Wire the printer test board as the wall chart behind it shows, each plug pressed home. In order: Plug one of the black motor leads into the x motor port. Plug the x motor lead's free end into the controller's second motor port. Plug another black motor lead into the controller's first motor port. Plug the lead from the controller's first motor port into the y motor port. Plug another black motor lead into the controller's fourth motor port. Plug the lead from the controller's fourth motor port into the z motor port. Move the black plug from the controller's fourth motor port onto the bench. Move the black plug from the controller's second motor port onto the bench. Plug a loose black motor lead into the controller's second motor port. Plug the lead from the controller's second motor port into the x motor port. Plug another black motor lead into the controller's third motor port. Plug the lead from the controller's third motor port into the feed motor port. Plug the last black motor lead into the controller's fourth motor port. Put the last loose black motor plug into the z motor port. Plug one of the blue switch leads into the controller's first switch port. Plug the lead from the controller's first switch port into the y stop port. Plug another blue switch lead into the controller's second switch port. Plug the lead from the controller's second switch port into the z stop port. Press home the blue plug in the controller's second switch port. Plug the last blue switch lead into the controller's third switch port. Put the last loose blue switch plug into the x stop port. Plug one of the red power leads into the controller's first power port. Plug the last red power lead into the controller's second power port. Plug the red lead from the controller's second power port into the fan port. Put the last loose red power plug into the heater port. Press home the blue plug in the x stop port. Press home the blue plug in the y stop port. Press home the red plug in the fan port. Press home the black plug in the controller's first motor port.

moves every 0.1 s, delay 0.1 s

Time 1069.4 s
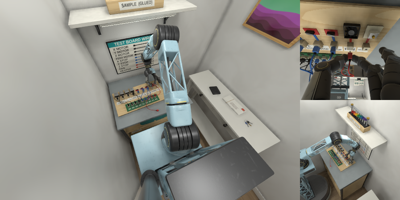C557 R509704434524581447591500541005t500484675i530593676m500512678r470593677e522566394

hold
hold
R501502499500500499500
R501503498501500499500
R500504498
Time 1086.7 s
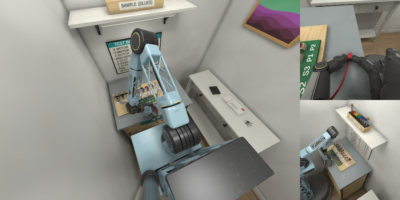C557 R517719365573564523526506404008t500482675i530608670m500513676r470607671e494569388

Rt500516494i500501500r500501499
R500501499
R500499499
R501494500
R502488501t500512495m500482492r500503498
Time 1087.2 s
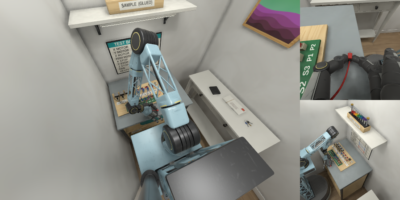C557 R517719364573565523526505404008t500483674i530607671m500514676r470604673e495569388

R503483502t500507498i500500499m500489496
R504482503t500505499m500492497
R504487503
R502494502
hold
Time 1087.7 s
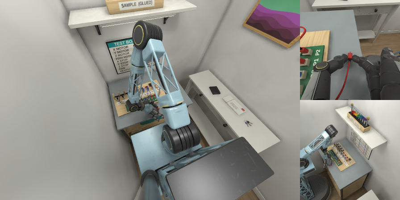C557 R518711366573565523526505404009t500482675i530602674m500515677r470604673e499561385

hold
hold
R503493501500501501500e512492499
R506486503499503503500
R511477505497505506500
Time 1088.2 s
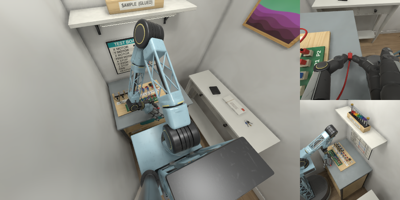C557 R520708366572566521524505403009t500482675i530601674m500515677r470604673e504556384

R514472507496506508500
R517471509496506510500m500490496
R519474510497504510500
R523477513498502511500m500491497
R525479516498501512500
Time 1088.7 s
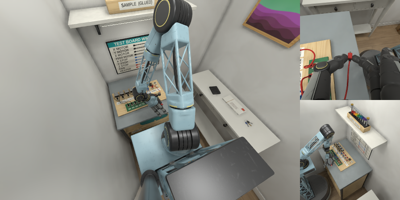C557 R528695371561578512516502401009t500482675i530601674m500515677r470604673e528533371

R526480517498500512500m500490496e551463462
R525481518498498512500
R522483519497496512500m500491496
R520484520497493511500m500490496
R518485523497490510500
